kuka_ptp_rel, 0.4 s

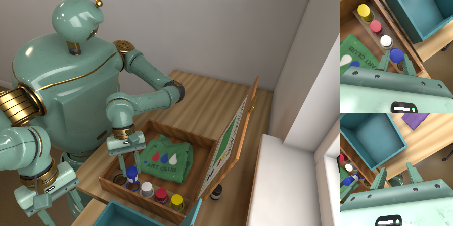R joints 142 78 -111 130 -123 110 29, 447 -346 163, 23 -5 -97, -22 -97 0, 55. L joints 90 -3 -74 102 95 -117 -85, 465 -136 105, 33 -28 -90, -65 -76 0, 33. Torso joints 184. Base. Camera 778 -419 672, -40 67 -63, 85 53 1

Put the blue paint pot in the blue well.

R: PTP_REL {A1 0.01, A2 0.06, A3 0.00, A4 0.01, A5 -0.01, A6 0.01, A7 -0.04}
L: PTP_REL {A1 -2.46, A2 -0.27, A3 -1.33, A4 -0.85, A5 -3.58, A6 1.88, A7 -1.75}
L: GRIP(23.5)
